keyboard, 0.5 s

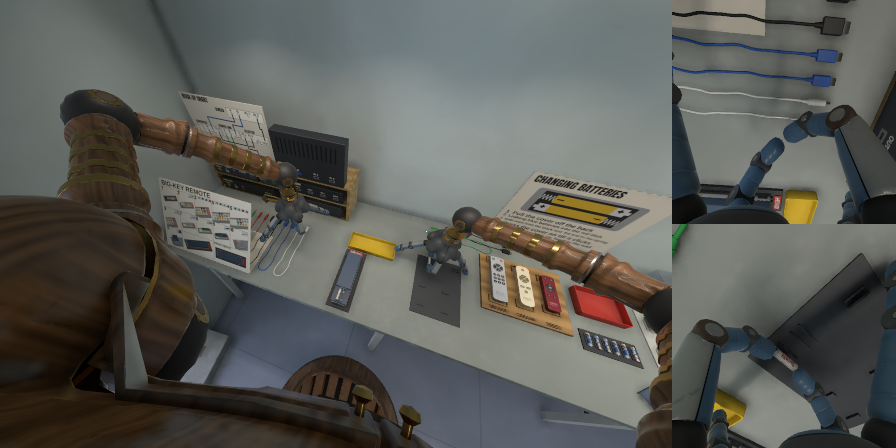R 383 819 448, -8 100 3, -35 1 -94, 36, tips 0 -28 163, 139 0 163, 0 28 163, -139 0 163. L -168 761 578, 0 100 -1, -50 1 87, 7, tips 0 13 163, 146 0 158, 0 -13 163, -146 0 158. Base. Head 20 52. Camera 839, 0 79 62, 100 0 0

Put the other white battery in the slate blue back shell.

R> r20 s1 x2
